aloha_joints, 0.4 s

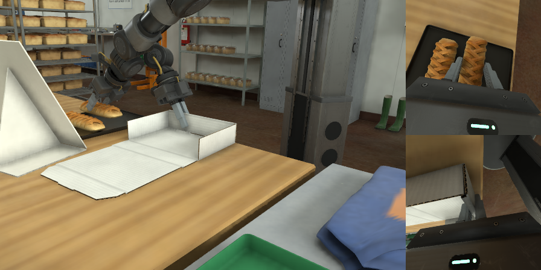R joints 49 13 -87 85 -63 -12 23, 338 19 28, -30 40 -86, -80 -60 0, 9. L joints 61 -4 -111 57 -14 -15 -95, 578 -151 54, 39 -57 -72, -83 -57 0, 50. Torso joints 886. Base. Camera 611 986 305, -31 -90 -30, -95 31 3
[1.070, -0.078, -1.943, 0.999, -0.236, -0.270, -1.653, 0.45, 0.848, 0.219, -1.519, 1.481, -1.097, -0.215, 0.409, 0.08, 0.886, 0.000, 0.000, 0.000]

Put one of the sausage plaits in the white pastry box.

[1.170, 0.139, -1.921, 1.412, -0.286, -0.425, -1.610, 0.44, 0.838, 0.194, -1.516, 1.475, -1.088, -0.238, 0.437, 0.00, 0.886, 0.000, 0.000, 0.000]
